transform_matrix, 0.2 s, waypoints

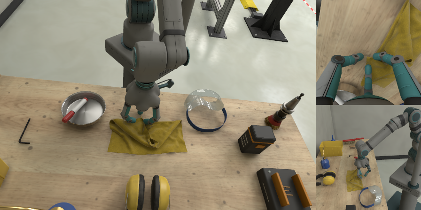R 335 369 18, 0 0 -100, 71 71 0, 33, tips 0 -27 179, 23 13 178, -22 13 178. Camera 666 662 654, -52 -36 -78, -70 70 15
matrix: -0.707 0.708 0.000 0.335 0.708 0.707 0.003 0.369 0.002 0.002 -1.000 0.018; gripper: 0.033; thumb: 0.000 -0.027 0.179; index: 0.023 0.013 0.178; middle: -0.022 0.013 0.178

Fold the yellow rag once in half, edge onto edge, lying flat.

matrix: -0.707 0.707 -0.002 0.335 0.707 0.707 0.002 0.369 0.003 0.000 -1.000 0.018; gripper: 0.034; thumb: 0.000 -0.026 0.179; index: 0.024 0.013 0.179; middle: -0.023 0.013 0.179
